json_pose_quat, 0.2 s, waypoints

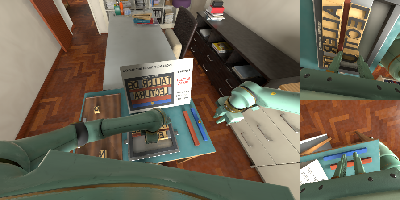R 399 -301 131, 0 0 -100, -96 -29 0, 18. L 284 44 60, -4 13 -99, -96 -29 0, 41. Base. Camera 114 9 654, 56 8 -83, 13 -99 0
{"right": {"position": [0.399, -0.301, 0.131], "rotation": [0.000, -0.805, 0.594, -0.001], "gripper": 0.018}, "left": {"position": [0.284, 0.044, 0.060], "rotation": [0.042, -0.803, 0.592, 0.056], "gripper": 0.041}, "base": [0.000, 0.000, 0.000]}

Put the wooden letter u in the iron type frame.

{"right": {"position": [0.399, -0.300, 0.130], "rotation": [-0.003, -0.804, 0.594, -0.002]}, "left": {"position": [0.287, 0.043, 0.041], "rotation": [0.042, -0.802, 0.593, 0.055], "gripper": 0.031}, "base": [0.000, 0.000, -0.001]}
